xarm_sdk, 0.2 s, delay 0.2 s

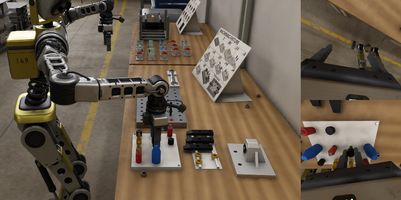R 378 -505 61, 0 0 -100, 0 -100 0, 21. L 322 321 182, 0 0 -100, 0 -100 0, 110. Base. Camera 100 -1516 690, 22 88 -41, 97 -24 2
right.set_servo_cartesian([378.1, -505.1, 60.5, 179.9, 0.0, 0.2])
right.set_gripper_position(159)
left.set_servo_cartesian([322.0, 320.8, 181.8, -180.0, 0.0, 0.0])
left.set_gripper_position(850)
base.move(0.0, 0.0, 0.0)

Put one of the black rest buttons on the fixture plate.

right.set_servo_cartesian([395.7, -469.3, 132.2, 179.9, 0.0, 0.2])
right.set_gripper_position(0)
left.set_servo_cartesian([322.0, 321.0, 181.8, -179.9, 0.0, 0.0])
